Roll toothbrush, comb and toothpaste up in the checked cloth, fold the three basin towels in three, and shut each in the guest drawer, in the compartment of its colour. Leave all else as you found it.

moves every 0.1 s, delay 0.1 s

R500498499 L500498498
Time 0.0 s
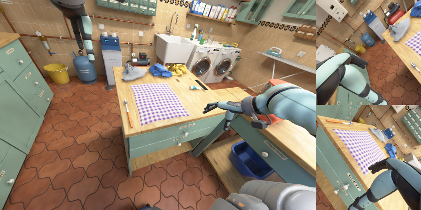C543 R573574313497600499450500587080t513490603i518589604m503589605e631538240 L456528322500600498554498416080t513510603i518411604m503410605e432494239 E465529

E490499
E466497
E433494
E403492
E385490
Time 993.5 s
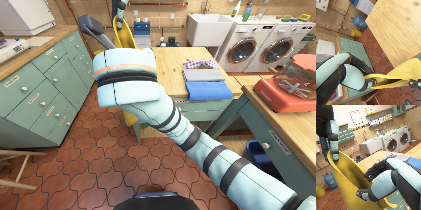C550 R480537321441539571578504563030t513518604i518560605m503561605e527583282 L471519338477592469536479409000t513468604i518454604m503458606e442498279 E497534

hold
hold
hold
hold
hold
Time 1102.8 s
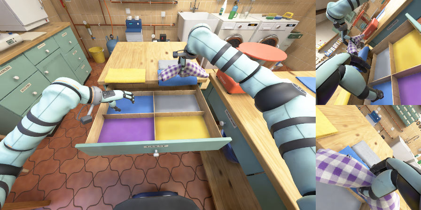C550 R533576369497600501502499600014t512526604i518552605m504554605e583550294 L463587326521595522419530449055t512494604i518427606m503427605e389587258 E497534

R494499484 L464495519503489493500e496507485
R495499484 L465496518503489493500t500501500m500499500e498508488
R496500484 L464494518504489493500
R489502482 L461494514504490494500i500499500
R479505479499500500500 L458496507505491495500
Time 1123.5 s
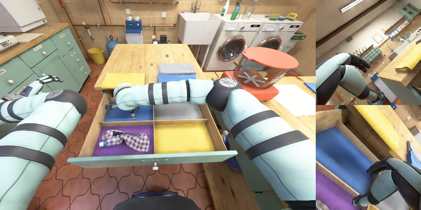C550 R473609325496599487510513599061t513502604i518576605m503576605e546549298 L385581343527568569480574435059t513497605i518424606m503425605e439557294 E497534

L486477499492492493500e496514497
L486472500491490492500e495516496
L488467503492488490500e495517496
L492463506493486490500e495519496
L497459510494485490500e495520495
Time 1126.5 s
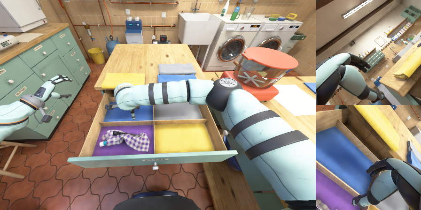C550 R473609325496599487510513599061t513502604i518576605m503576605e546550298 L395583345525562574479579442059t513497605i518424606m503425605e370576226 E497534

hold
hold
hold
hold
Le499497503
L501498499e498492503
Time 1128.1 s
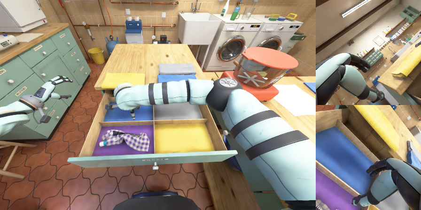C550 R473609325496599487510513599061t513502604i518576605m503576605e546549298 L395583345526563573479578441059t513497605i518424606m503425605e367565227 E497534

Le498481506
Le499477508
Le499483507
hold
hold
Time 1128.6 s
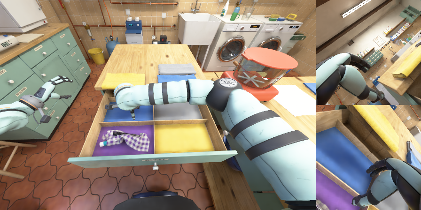C550 R473609325496599487510513599061t513502604i518576605m503576605e546549298 L395582344526563573479578441059t513497605i518424606m503425605e366555229 E497534

hold
hold
L502498498
L505501498499501501500
L509505498497502503500
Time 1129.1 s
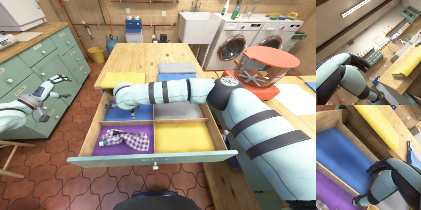C550 R474608325496599487510513599061t513502604i518576605m503576605e546549298 L396582344526563573478578441059t513497605i518424606m503425605e366554229 E497534

L513509497494504504500e502502505
L516513496492505506500e502503506
L516516495491503508500e502502508
L514517498491501509500e502502510
L511513501493499510500
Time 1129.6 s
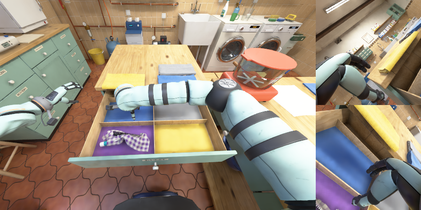C550 R473610326496599487510513599061t513502604i518576605m503576605e546550298 L402592344522575562466566433059t513497605i518424606m503425605e366557232 E497534

L507509504496495510500e502499511
L508502506498493507500e503499513
L511495508502492501500e503500514
L514490509505492496500e503500514
L516485510508494493500e504500514
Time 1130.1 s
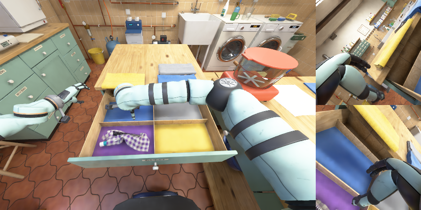C550 R473609325496599487510513599061t513502604i518576605m503576605e546549298 L407594347508578562468560427059t513497605i518424606m503425605e368556237 E497534

L518479508510497492500e504500512
L519477505511499492500e504501511
L519478503511500492500e503502510
L518480502509502492500e503502509
L515486500507503493500e503503507
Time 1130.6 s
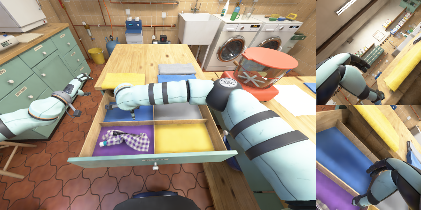C550 R473609325496599487510513599061t513502604i518576605m503576605e546549298 L416583351516564575481577439059t513497605i518424606m503425605e369555243 E497534

L510490499505502496500e502502505
L505494498502501498500
L502497499
hold
hold
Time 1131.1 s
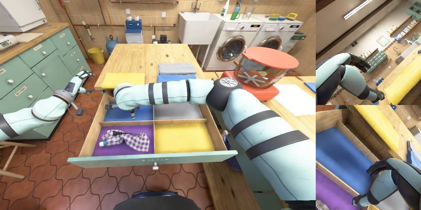C550 R473609325496599487510513599061t513502604i518576605m503576605e546549298 L420580351522559578484581444059t513497605i518424606m503425605e370555244 E497534

R501496505507498501500 L502503500
R501495511515496502500 L504508501
R501494512517495503500 L505509501499500501500
R501493512517494503500 L506508500
R502493512517494503500 L505508501
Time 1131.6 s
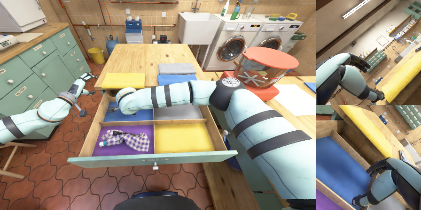C550 R474608331494600508503493600061t513502604i518576605m503576605e548550298 L421584352521559578484580443059t513497605i518424606m503425605e370558245 E497534

R501494511517495503500 L504509501
R501495512517495502500 L504509501499500500500
R501494513518495502500e503504500 L504509501
R502493514518495503500e504504500 L505509500
R502493513517495503500i500499500e505506500 L505508500
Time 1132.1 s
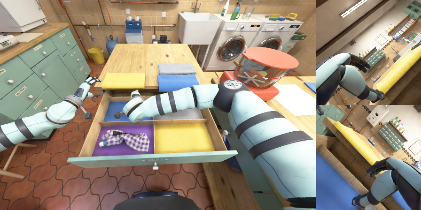C550 R474606340488591539494460592061t513502604i518576605m503576605e552551298 L423590353521560577484580442059t513497605i518424606m503425605e372562247 E497534

R502494512517495503500e504507499 L506508501499500501500
R501495512517495503500e502508499 L505508501
R501495513517495503500e501508499 L505508501
R501496513517495503500t500501500m500499500e500509499 L504509500
R500495513517495503500e499509499 L504508501
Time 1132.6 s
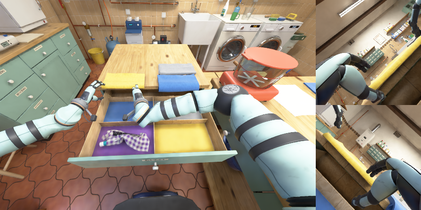C550 R474604349479574564488433573061t513502604i518576605m503576605e554555298 L426596354521561576483579441059t513497605i518424606m503425605e374567249 E497534

R500495514516495502500e497509499 L504508503499500500500
R500497518510497502500e494505499 L502506511
R500500522504499501500e490501498 L501503520
R499502525e488501498 L500502524
R498502525e486502498 L500501524
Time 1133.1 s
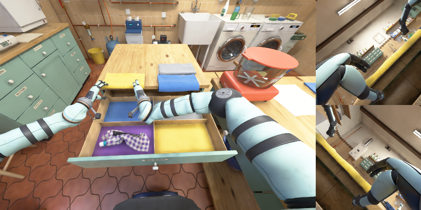C550 R474604360473559576486420558060t513503604i518576605m503576605e552558298 L427601361521562576483579441059t513497605i518424606m503425605e377571253 E497534

R500502525e486503497 L500501524
R501501523 L499500522
R501500513 L500499512
L501498503
hold
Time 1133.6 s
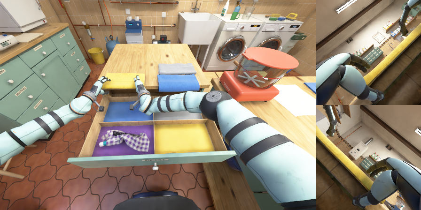C550 R473606371473560576486420558060t513503604i518576605m503576605e545559296 L426602372521562576483579441059t513497605i518424606m503425605e384576260 E497534

hold
R502501498 L501502499
R502504498 L501506499
R501505498 L501506499e504505502
R501504498t500503500i500497500m500497500 L501505498t500497500i500501500m500503500
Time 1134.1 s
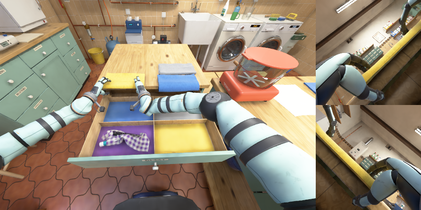C550 R473607371473560576486420558060t513503604i518576605m503576605e545560296 L426604372521562576483579441059t513497605i518424606m503425605e384577260 E497534

R502500498i500498500m500499500 L501500498t500498500i499500500m500501500
R502496497t500508500i500495500m500498499 L501496498t500494500i500503500m500502500
R502494497t500504500i500496500m500496500 L501494498t500496500i500504500m500504500
R501494497t500505500i500495500m500495500 L501494498t500495500i500506500m500505500
R501494497t500504500i500495500m500495500 L501494498t500496500i500509500m500505500
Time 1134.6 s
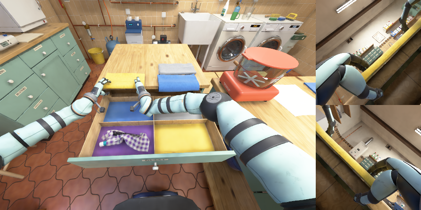C550 R473607370473560576486420558050t513509604i518571605m503572605e546561296 L426604372521562576483579441051t513492605i518427606m503428605e384577260 E497534

R502495498t500504500i500495500m500493500 L502495498t500496500i500506500m500507500
R502495497t500504500i500495500m500495500 L502495498t500496500i500504500
R501495497t500506500i500495500m500493500 L501495497t500494500i500505500m500507500
R501495497t500509500i500495500 L501495497t500491500i500506500m500505500
R501495497t500506500i500493500m500493500 L502495498t500489500i500508500m500507500
